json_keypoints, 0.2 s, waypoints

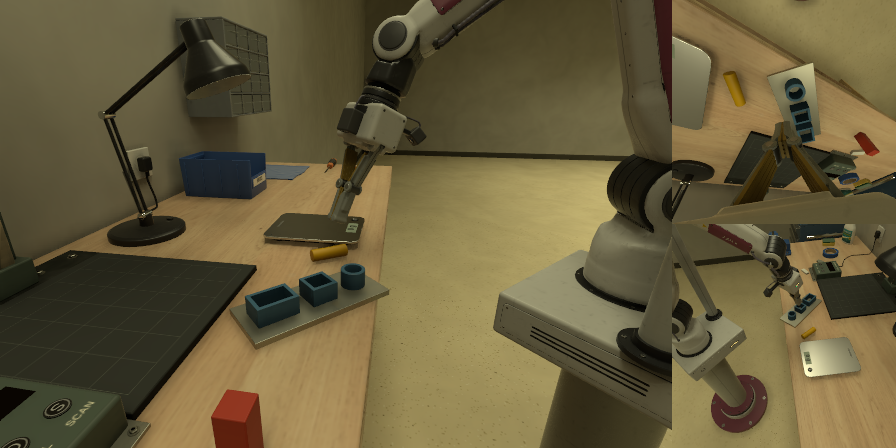R 335 400 131, 3 39 -92, -100 9 0, 0. Camera -123 729 321, 77 -54 -35, -58 -82 0
{"arm": {"points": [330.6, 352.2, 240.8, 344.5, 398.7, 130.6, 324.6, 400.4, 130.6]}}

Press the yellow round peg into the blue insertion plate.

{"arm": {"points": [337.9, 343.4, 238.0, 373.1, 389.6, 128.8, 313.4, 395.3, 128.4]}}
